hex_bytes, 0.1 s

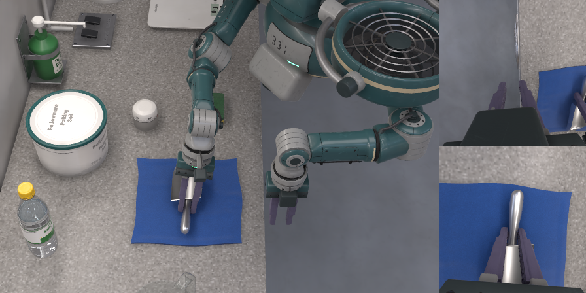R -38 1251 885, -15 95 -26, -99 -14 4, 17. L 160 1155 791, 0 100 0, -100 0 -2, 22. Camera 1278, 2 76 65, 100 -3 0

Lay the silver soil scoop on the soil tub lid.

8038067ED800800800FFF800800800800800800B82
